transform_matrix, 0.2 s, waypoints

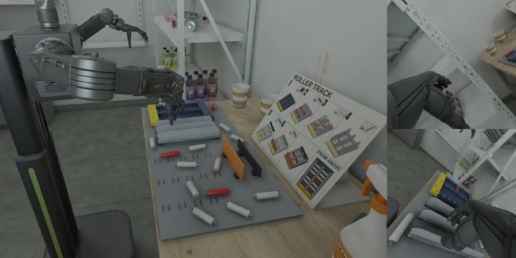R 431 -208 107, 0 -2 -100, 33 95 -2, 30, tips 13 18 104, 20 60 105, 6 60 105, -8 34 55, -18 33 50. L 389 440 281, 31 0 -95, -95 0 -31, 81, tips 13 10 103, 18 -89 104, 3 -90 105, -11 -90 102, -24 -88 86. Base. Camera 252 -1100 541, 25 85 -46, 96 -28 0
right matrix: -0.945 0.326 0.001 0.431 0.326 0.945 -0.017 -0.208 -0.007 -0.016 -1.000 0.107; gripper: 0.030; thumb: 0.013 0.018 0.104; index: 0.020 0.060 0.105; middle: 0.006 0.060 0.105; ring: -0.008 0.034 0.055; little: -0.018 0.033 0.050
left matrix: 0.001 -0.951 0.311 0.389 -1.000 0.000 0.001 0.440 -0.001 -0.311 -0.951 0.281; gripper: 0.081; thumb: 0.013 0.010 0.103; index: 0.018 -0.089 0.104; middle: 0.003 -0.090 0.105; ring: -0.011 -0.090 0.102; little: -0.024 -0.088 0.086
base: 0.000 0.000 0.000

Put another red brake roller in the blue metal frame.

right matrix: -1.000 0.009 -0.001 0.406 0.009 1.000 0.002 -0.281 0.001 0.002 -1.000 0.087
left matrix: 0.001 -0.950 0.311 0.389 -1.000 0.000 0.003 0.440 -0.002 -0.311 -0.950 0.280
